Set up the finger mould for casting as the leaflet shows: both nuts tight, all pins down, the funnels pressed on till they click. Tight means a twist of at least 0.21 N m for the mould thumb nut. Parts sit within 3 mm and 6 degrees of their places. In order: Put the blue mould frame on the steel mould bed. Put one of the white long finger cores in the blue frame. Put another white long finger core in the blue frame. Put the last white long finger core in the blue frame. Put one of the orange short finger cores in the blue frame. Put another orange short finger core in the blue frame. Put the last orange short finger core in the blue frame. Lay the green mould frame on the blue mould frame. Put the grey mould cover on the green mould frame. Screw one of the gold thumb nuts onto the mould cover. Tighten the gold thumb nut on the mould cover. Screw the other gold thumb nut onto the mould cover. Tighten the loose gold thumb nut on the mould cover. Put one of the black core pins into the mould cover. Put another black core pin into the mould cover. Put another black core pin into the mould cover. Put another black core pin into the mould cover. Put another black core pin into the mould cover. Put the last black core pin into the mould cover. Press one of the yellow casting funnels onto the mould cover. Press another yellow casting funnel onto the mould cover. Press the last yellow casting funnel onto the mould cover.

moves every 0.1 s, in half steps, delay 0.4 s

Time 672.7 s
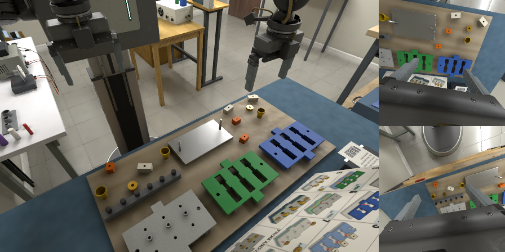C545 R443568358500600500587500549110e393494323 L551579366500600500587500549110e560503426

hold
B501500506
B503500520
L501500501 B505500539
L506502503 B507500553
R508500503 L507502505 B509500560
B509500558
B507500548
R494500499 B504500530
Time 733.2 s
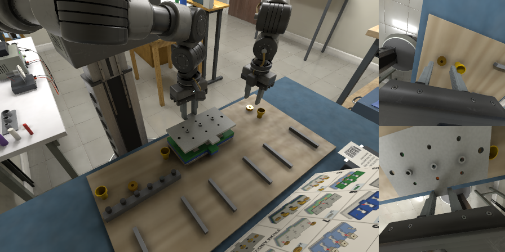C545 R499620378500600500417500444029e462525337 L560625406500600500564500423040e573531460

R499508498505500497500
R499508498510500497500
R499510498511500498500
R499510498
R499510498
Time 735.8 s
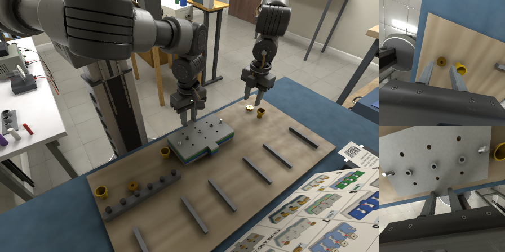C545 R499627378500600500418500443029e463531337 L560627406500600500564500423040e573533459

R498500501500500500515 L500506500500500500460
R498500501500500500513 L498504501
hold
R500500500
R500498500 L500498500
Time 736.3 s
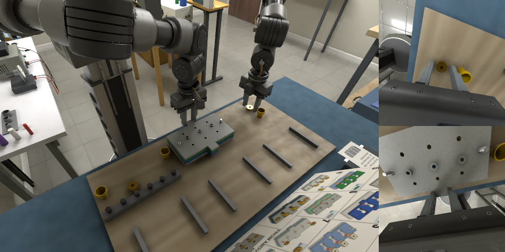C545 R499627378500600500418500443029e463531337 L560634406500600500564500423040e573538458

R500488500 L500490500
R498478497 L499478498500498500500
R486472481500494500500 L489460490500488500500
R470474458500486500500 L476446480500476500500
R450478430500476500503 L452438456500450500500e485452453
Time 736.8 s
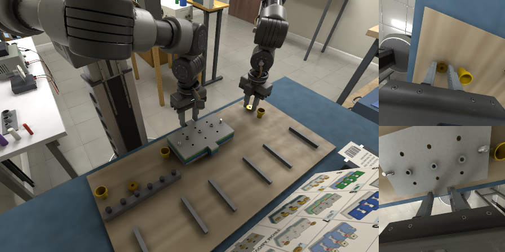C545 R499627378500600500418500443042e463531337 L560635406500600500564500423026e573538458

R435484408502470499500 L428440436500426500500e476444426
R426490397502466499495 L415450421500410500500e464444405
R424494394500466500500 L408460418500402500500e457462402
R425498396500466500500 L408472418500400500500e448466398
R428498396500466500500 L410478421498400501500e446478404
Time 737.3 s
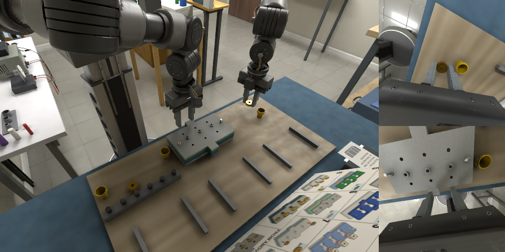C545 R494622371500600500423500437045e458526330 L556626403500600500576500435026e572532455

R426504398498464501500 L423488432498414501500e451492420
R426506397498464501500 L439498446501432502500e464508440
R428510401500466500500 L464508468501460502500
R435512408500470500500 L484512486498480501500
R450516430500476500500 L496510498
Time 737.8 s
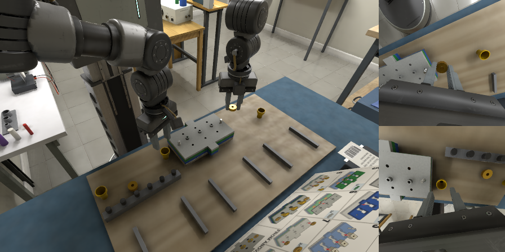C545 R477620346501600500443501418040e436522311 L535616383501600500600499507026e561522432

R468514454498484501500 L498506501
R484512477498492501500 L501502502500500500500
R491510489
R498506497500498500500
L500500500
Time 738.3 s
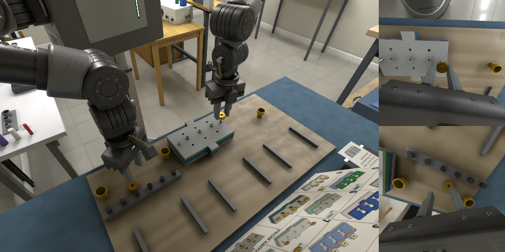C545 R461623324501600500467501406040e413522301 L526618376500600500592500539026e556525423

hold
hold
L500500500
L500502500
L502506499
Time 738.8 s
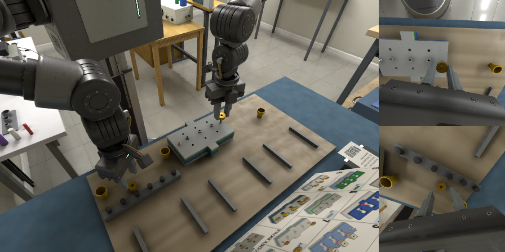C545 R458625321500600500471500404040e411524300 L526618376500600500592500539026e556525423

L500508500
L500508500
L500508500
L500508500
L500510500
L500512500
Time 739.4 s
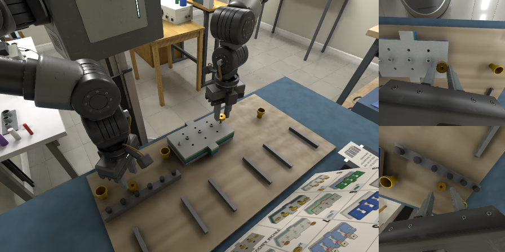C545 R458625321500600500471500404040e411524300 L527619376500600500592500539026e556526423

L500512500
L498510501
L498506501
hold
hold
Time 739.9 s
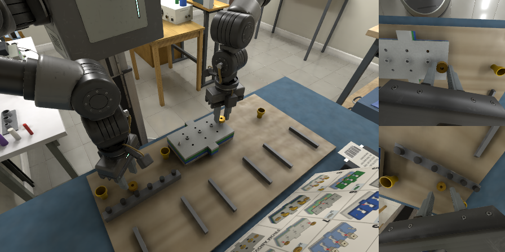C545 R458625321500600500471500404040e411524300 L527622376500600500592500539026e556527423

L498502501500528500500
L498502501500560500500
L498502501500592500500e491480494
L500502500500612500500
L500504500502626499500
L500504500502628499500
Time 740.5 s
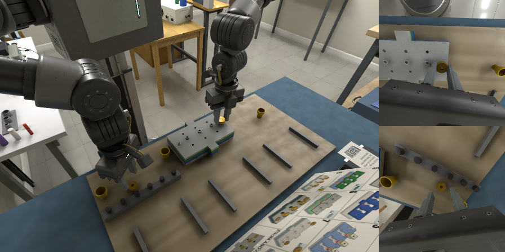C545 R458625321500600500471500404040e411524300 L527623376500600500594500535026e556528422

L501504502500628500500e488474491
L501504502500626500500
L501504502500628500500
L503504501500628500500
L502504499500626500500e488478491
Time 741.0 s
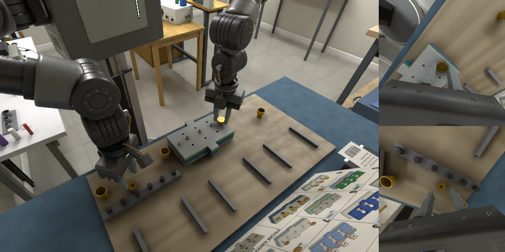C545 R458625321500600500471500404040e411524300 L527623376500600500586500448026e554524421

L502504499499626498500
L502504499499626498500e491488494
L502504499500628500500
R502500499 L502504499500628500500e500500500
L502504499500626500500e499502498
